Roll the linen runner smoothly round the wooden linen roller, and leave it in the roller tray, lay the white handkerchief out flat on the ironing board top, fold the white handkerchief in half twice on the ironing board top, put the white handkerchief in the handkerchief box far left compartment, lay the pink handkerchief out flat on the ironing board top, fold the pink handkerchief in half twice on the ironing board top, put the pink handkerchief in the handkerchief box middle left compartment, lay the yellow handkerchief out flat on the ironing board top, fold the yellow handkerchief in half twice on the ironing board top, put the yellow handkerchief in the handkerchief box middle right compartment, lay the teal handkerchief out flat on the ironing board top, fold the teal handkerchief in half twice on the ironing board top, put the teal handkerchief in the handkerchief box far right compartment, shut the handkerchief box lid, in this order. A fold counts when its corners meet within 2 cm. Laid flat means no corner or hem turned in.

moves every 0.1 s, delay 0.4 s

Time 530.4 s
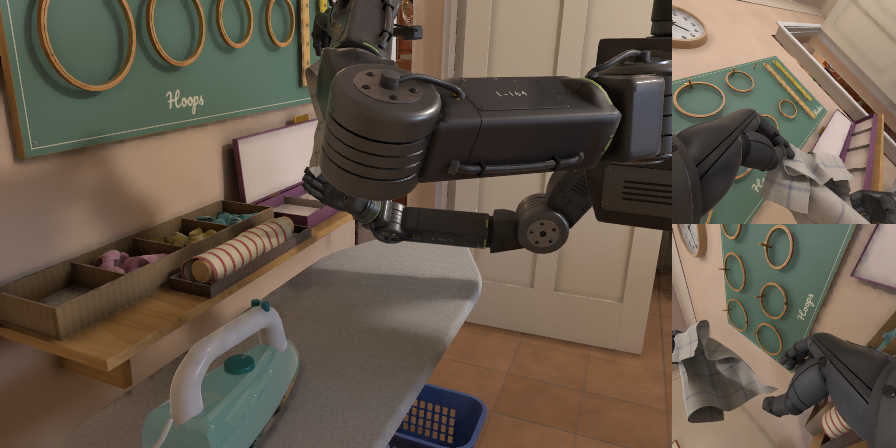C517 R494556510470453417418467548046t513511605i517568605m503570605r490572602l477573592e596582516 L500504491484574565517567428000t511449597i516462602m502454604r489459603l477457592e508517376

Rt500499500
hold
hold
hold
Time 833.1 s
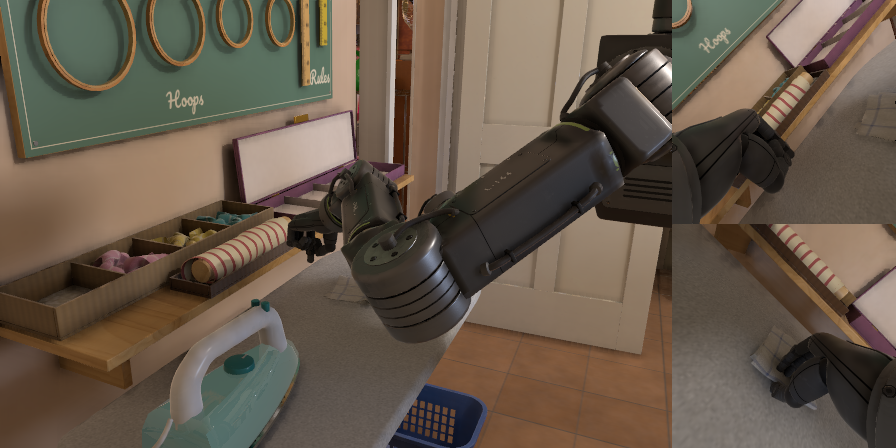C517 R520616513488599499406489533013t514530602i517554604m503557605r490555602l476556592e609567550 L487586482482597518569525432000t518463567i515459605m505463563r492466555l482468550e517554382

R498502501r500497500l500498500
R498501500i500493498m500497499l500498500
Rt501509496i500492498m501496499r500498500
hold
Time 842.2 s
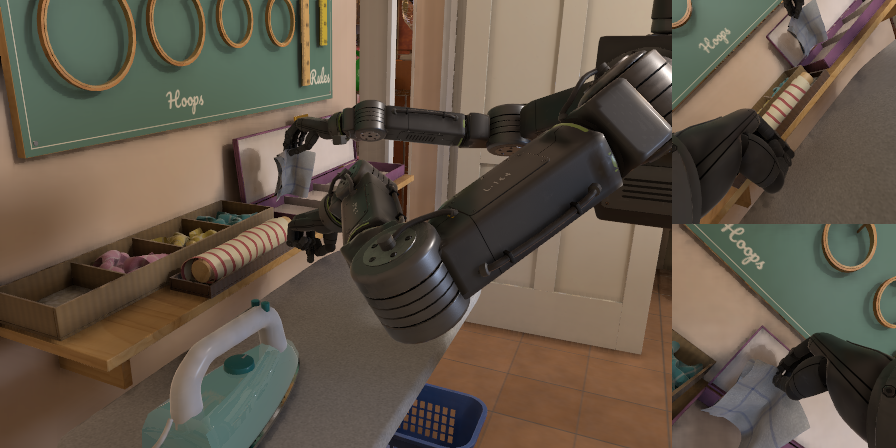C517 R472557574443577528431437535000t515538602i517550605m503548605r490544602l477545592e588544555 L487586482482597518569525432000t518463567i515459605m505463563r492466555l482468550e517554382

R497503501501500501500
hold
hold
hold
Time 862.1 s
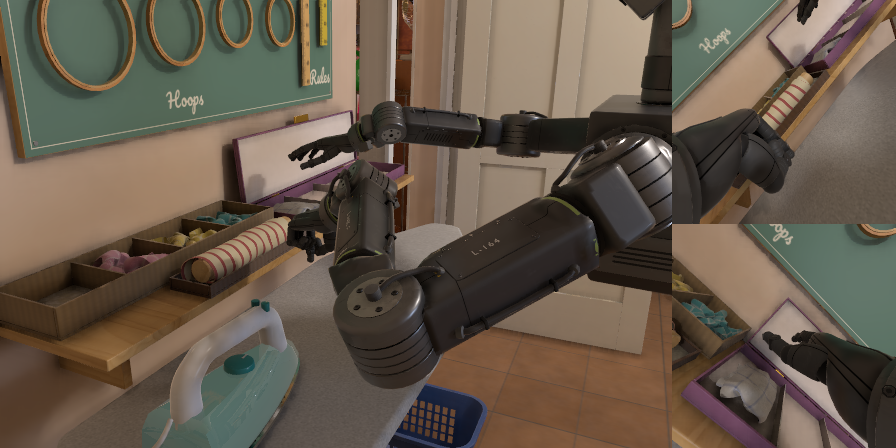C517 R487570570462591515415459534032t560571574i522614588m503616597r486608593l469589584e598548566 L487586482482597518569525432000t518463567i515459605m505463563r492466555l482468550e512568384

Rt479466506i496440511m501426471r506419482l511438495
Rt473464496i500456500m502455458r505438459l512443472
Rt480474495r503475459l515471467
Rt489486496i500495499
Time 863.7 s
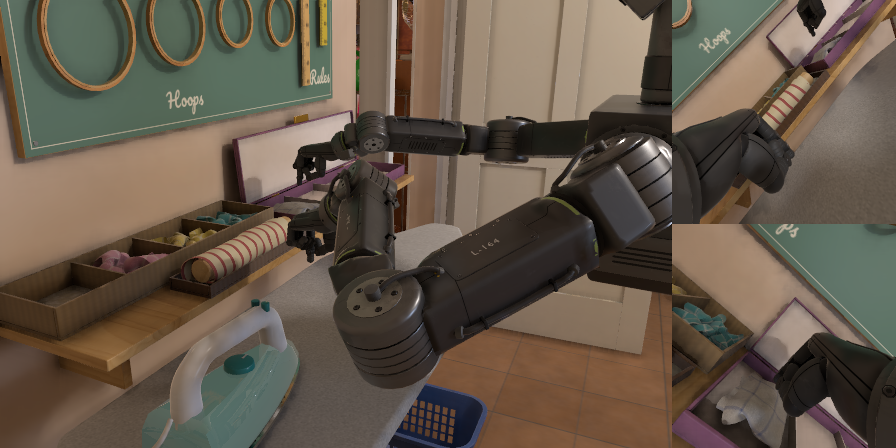C517 R476574569458590513418456536000t518537568i515539604m505537562r491534555l481532550e589551560 L487586482482597518569525432000t518463567i515459605m505463563r492466555l482468550e512568384

R489516499
R492515500
R494515500
R494516499
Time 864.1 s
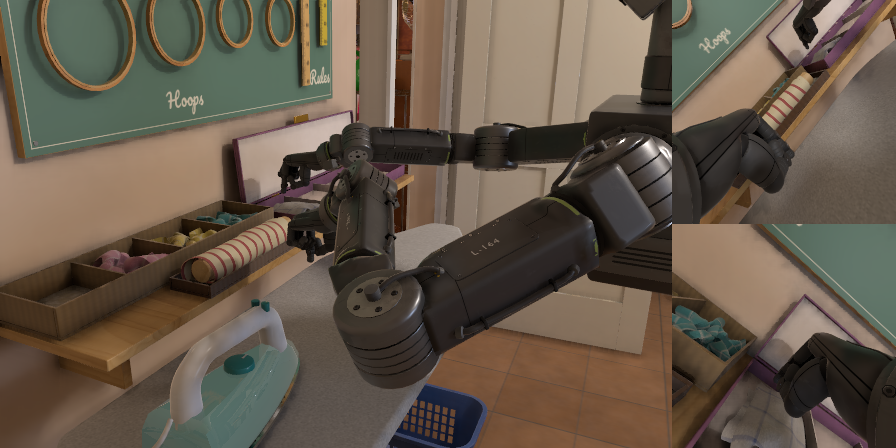C517 R468579568454588511420454539000t518537568i515539604m505537562r491534555l481532550e582553554 L487586482482597518569525432000t518463567i515459605m505463563r492466555l482468550e512568384

R495516498
R496516498
R498515499
R500514500
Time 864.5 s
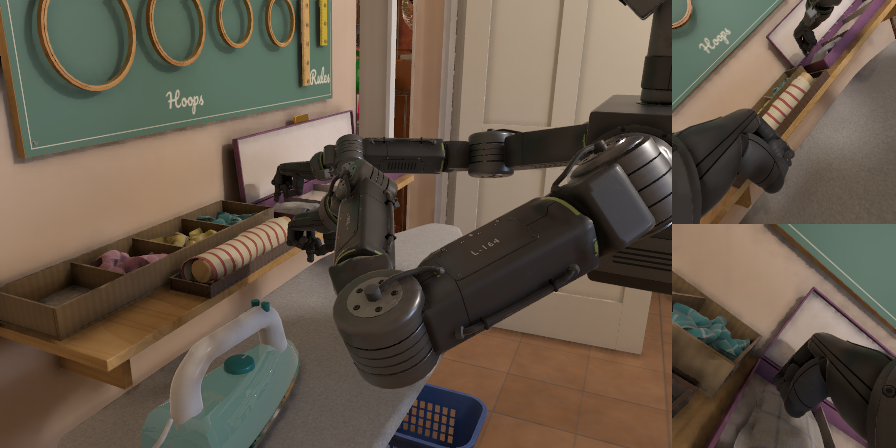C517 R464584568452587511422452540000t518537568i515539604m505537562r491534555l481532550e579556550 L487586482482597518569525432000t518463567i515459605m505463563r492466555l482468550e512568384

R501510500
hold
hold
hold
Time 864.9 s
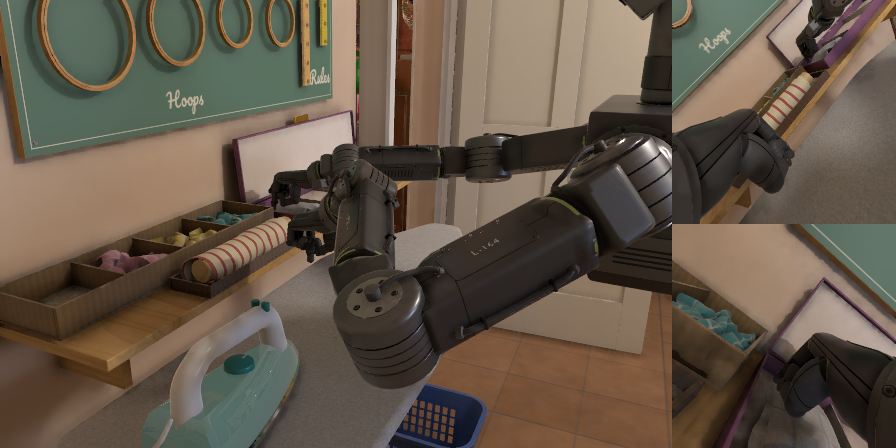C517 R462588568452587511422452540000t518537568i515539604m505537562r491534555l481532550e577558548 L487586482482597518569525432000t518463567i515459605m505463563r492466555l482468550e512568384

hold
R500502500
R499503500
R498505499
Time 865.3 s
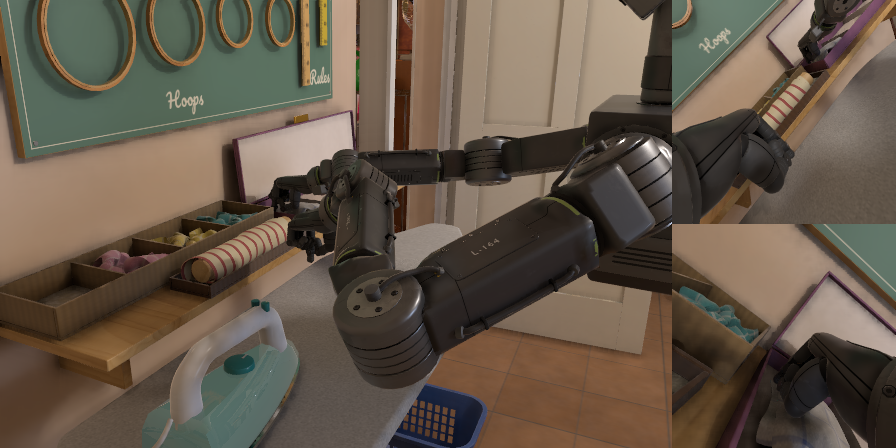C517 R462591568452587511422452540000t518537568i515539604m505537562r491534555l481532550e577559547 L487586482482597518569525432000t518463567i515459605m505463563r492466555l482468550e512568384

R499507499
R500508499
hold
R501504499
hold
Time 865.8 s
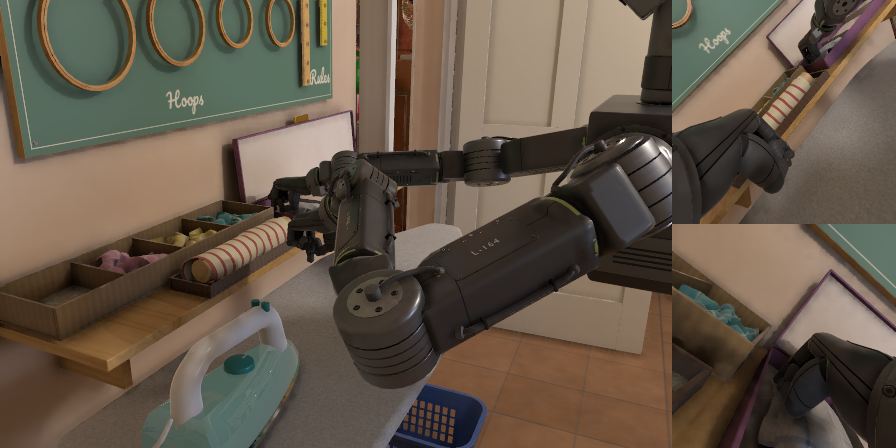C517 R462591568452587511422452540000t518537568i515539604m505537562r491534555l481532550e576559547 L487586482482597518569525432000t518463567i515459605m505463563r492466555l482468550e512568384

hold
Ri500501500
R500502501
R498502502501500501500i500502501
R497501503501500502500
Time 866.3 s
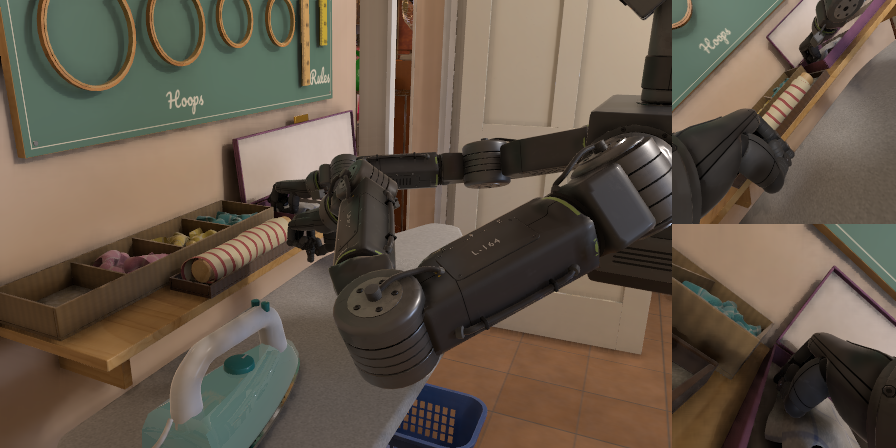C517 R462593568451587511422451540000t518537568i515540604m505537562r491534555l481532550e576560546 L487585482482597518569525432000t518463567i515459605m505463563r492466555l482468550e512568384

R496502503501500502500
R496502504501500503500i499503501
R496501504i499503501
R496501504502500503500i499504501
R496501504 L501501500
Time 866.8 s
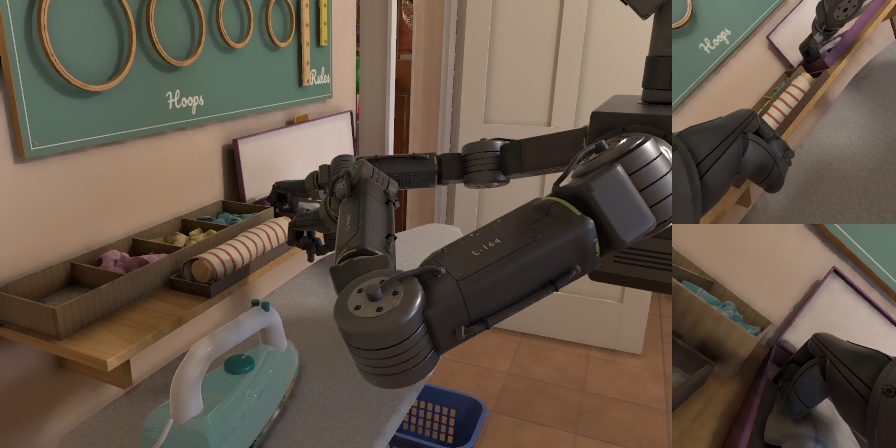C517 R461593569450586511423450540000t518537568i515539604m505537562r491534555l481532550e575560545 L487586481482597518569525432000t518463567i515459605m505463563r492466555l482468550e512568384

R496501504502501503500
R496501504
R496501504501501503500
R496501504501500503500
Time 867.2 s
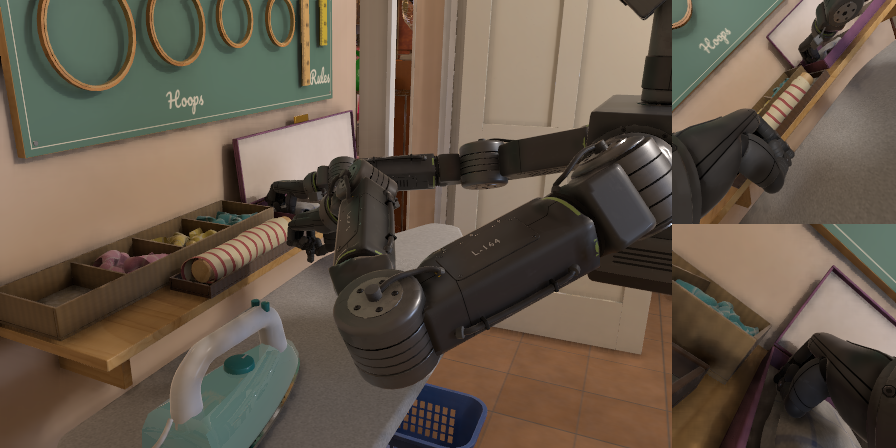C517 R459593570448585512424448539000t518537568i515540604m505537562r491534555l481532550e574560543 L487586482482597518569525432000t518463567i515459605m505463563r492466555l482468550e512568384

R496501504501500503500i499505502
R496501504501500503500
Ri499505501
hold
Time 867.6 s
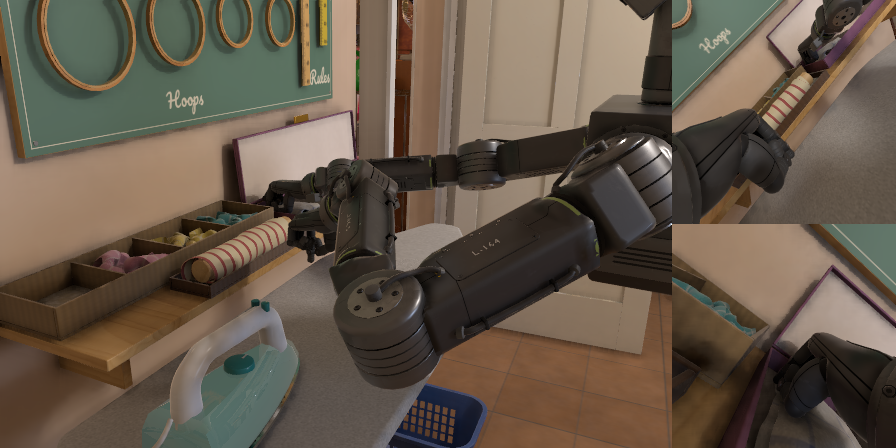C517 R458593571446583514426445539000t518537568i515538604m505537562r491534555l481532550e572559541 L487586482482597518569525432000t518463567i515459605m505463563r492466555l482468550e512568384

Ri500498500
Ri500499500
hold
Ri500498499
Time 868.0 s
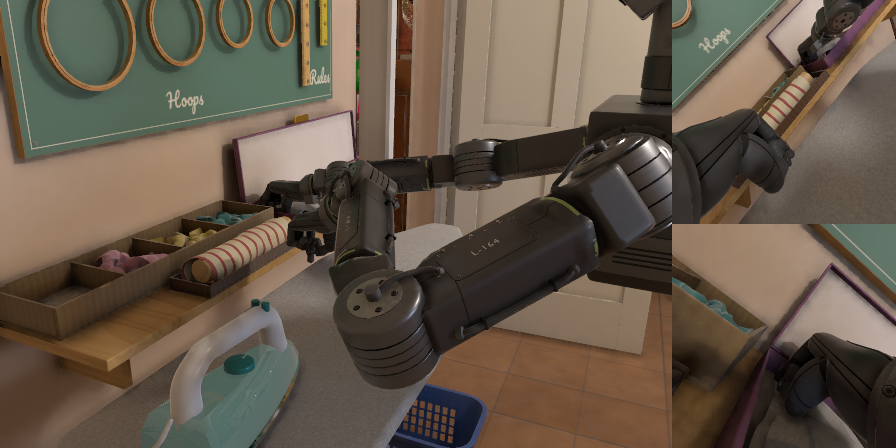C517 R456593572444582514427443538000t518537568i514543605m505537562r491534555l481532550e570559538 L487586482482597518569525432000t518463567i515459605m505463563r492466555l482468550e512568384

hold
R501499499
R501498499i500498499
R501496498
R502495498i500498500
R502493499
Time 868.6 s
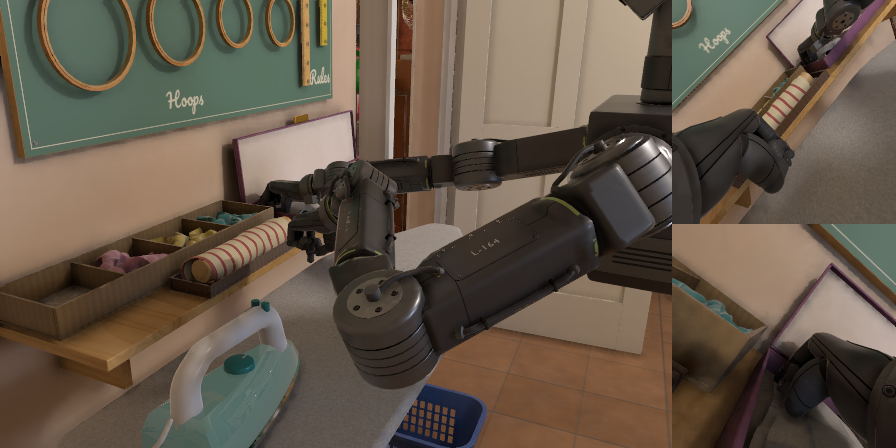C517 R456593572444581514427443538000t518537568i514541604m505537562r491534555l481532550e569559538 L487586482482597518569525432000t518463567i515459605m505463563r492466555l482468550e512568384

R502492500
R503489499501500499500i500501500
R506486499501499498500
R509482498501498496500
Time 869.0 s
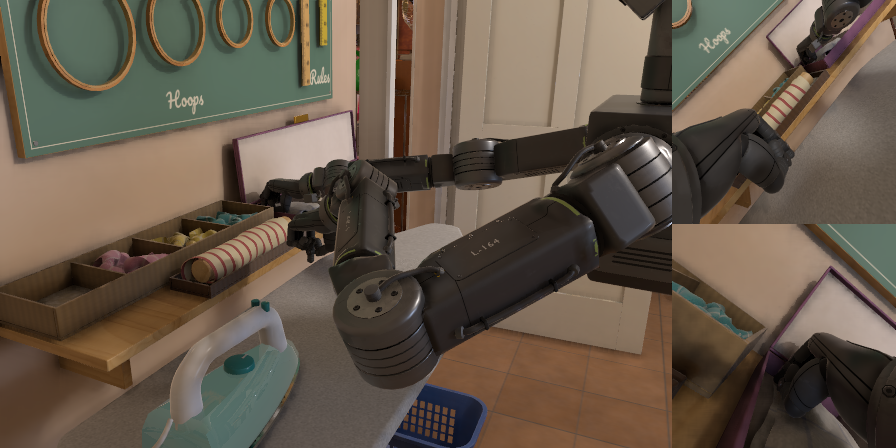C517 R456592572444581515427443538000t518537568i515539604m505537562r491534555l481532550e569558538 L487586482482597518569525432000t518463567i515459605m505463563r492466555l482468550e512568384

R514479498500498495500
R517477497500497494500i500501501
R520476496500497494500
R523476496500497494500
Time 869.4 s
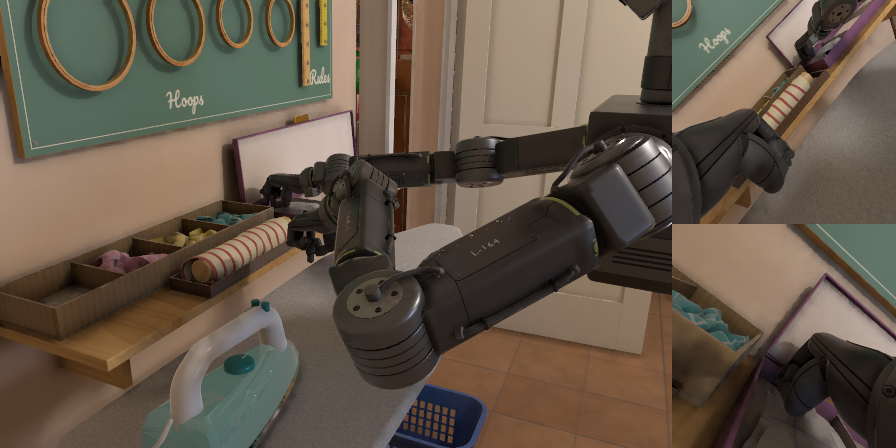C517 R457589572445582515427444538000t518537568i515538604m505537562r491534555l481532550e571558540 L487586482482597518569525432000t518463567i515459605m505463563r492466555l482468550e512568384

R526477496501498495500i499502501
R530478497501498495500
R533481499501498496500
R537481500501498496500e532490527
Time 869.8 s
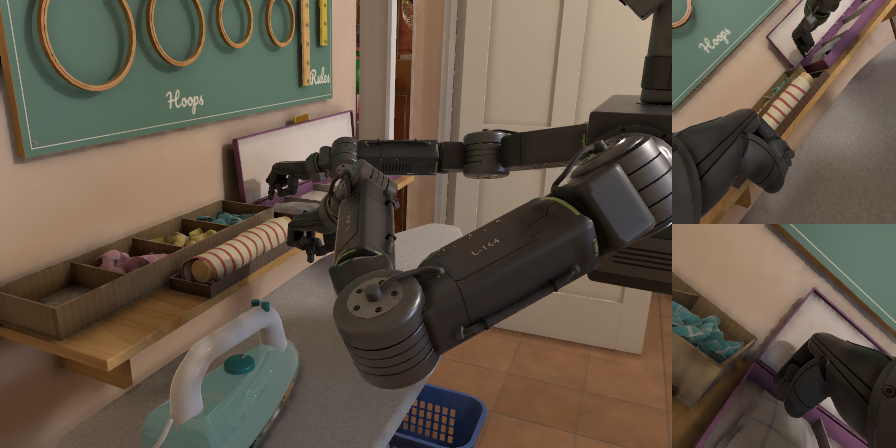C517 R462582571449585514423448536000t518537568i515539604m505537562r491534555l481532550e576555548 L487586482482597518569525432000t518463567i515459605m505463563r492466555l482468550e512568384

R541482499501498496500
R545481500501498496500
R549481500501498495500
R553481500
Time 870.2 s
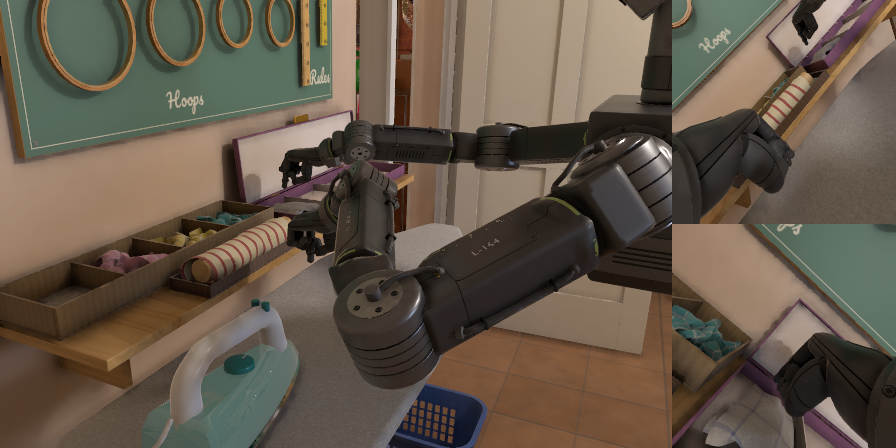C517 R470575571453587514420451534000t518537568i514540604m505537562r491534555l481532550e584553556 L487586482482597518569525432000t518463567i515459605m505463563r492466555l482468550e512568384

R556481500501499495500
R548485499
R532491499500499497500
hold
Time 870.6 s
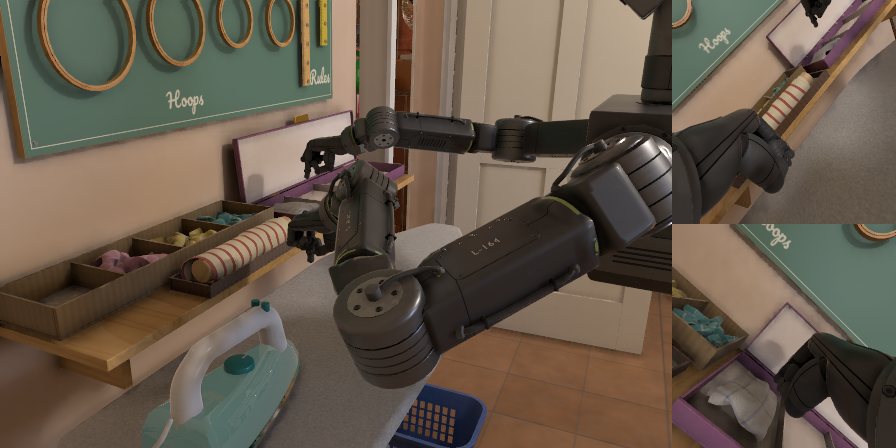C517 R484569571456589515417454532000t518537568i515540604m505537562r491534555l481532550e595550564 L487586482482597518569525432000t518463567i515459605m505463563r492466555l482468550e512568384

hold
hold
hold
hold
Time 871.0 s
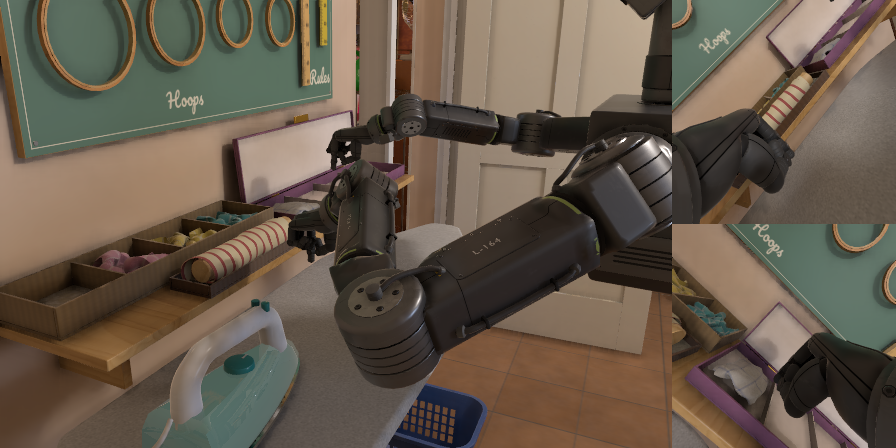C517 R497565571459590515415457531000t518537568i515540604m505537562r491534555l481532550e608548570 L488586482482597518569525432000t518463567i515459605m505463563r492466555l482468550e512568384

hold
R486506500500501502500
R470511500500501503500e475504490
R459514500499502505500
R455514499499502505500
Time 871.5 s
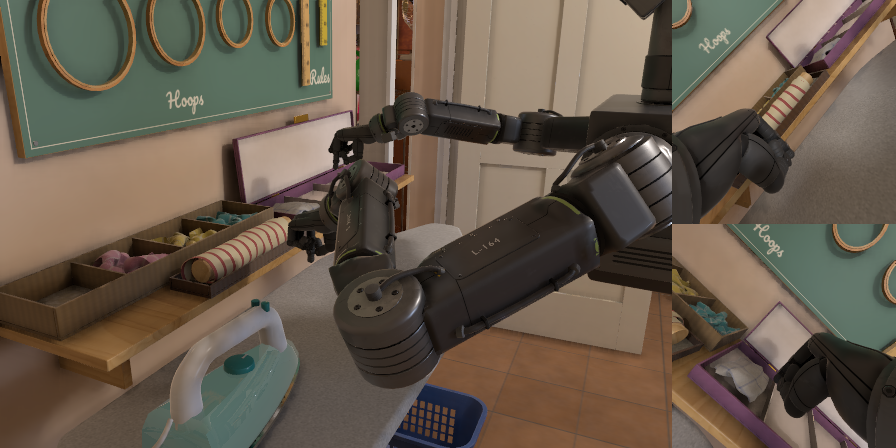C517 R498565571460590515415457530000t518537568i515540604m505537562r491534555l481532550e609548570 L487586482482597518569525432000t518463567i515459605m505463563r492466555l482468550e512568384

R457513499499502506500
R458513499500502506500
R461514500500502506500
R463516500500503506500
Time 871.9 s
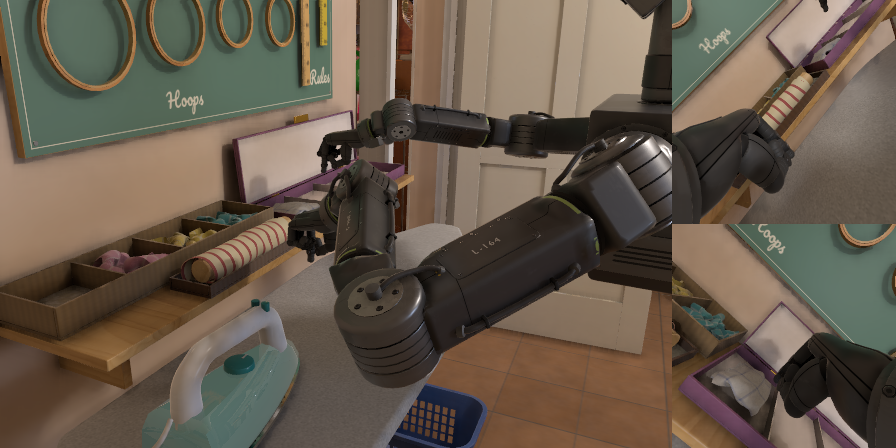C517 R489567571457589514416455532000t518537568i515540604m505537562r491534555l481532550e603549568 L487586482482597518569525432000t518463567i515459605m505463563r492466555l482468550e512568384

R466518499499503506500
R470518498499503506500
R474518499499502506500
R478517500500502506500
